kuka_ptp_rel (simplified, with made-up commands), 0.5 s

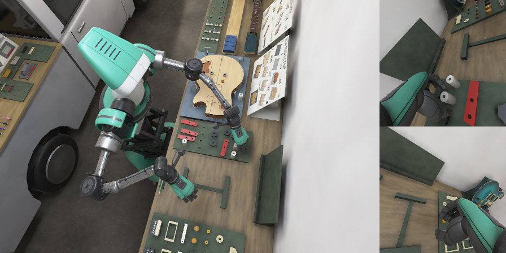R joints 114 92 -85 119 71 -86 51, 453 -416 206, 0 1 -100, 91 -42 -1, 28, tips 15 25 124, 21 68 125, 4 69 125, -12 69 122, -27 71 109. L joints 91 4 -84 53 83 -53 -2, 638 -100 52, 0 0 -100, -64 77 0, 40, tips 15 -19 124, 24 -74 125, 7 -75 125, -10 -40 66, -21 -39 59. Torso joints 233. Base. Camera 590 -599 1303, -17 40 -90, 97 22 -8

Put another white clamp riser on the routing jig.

R: GRIP(28.1)
L: PTP_REL {A1 -0.66, A2 -0.24, A3 -0.07, A4 -0.51, A5 -0.27, A6 0.54, A7 -0.34}
L: GRIP(32.7)
L: SET_thumb({thumb_x -0.1, thumb_y -4.7, thumb_z 0.1})
L: SET_index({index_x 0.1, index_y 3.8, index_z 0.0})
L: SET_middle({middle_x 0.0, middle_y 5.3, middle_z 0.1})
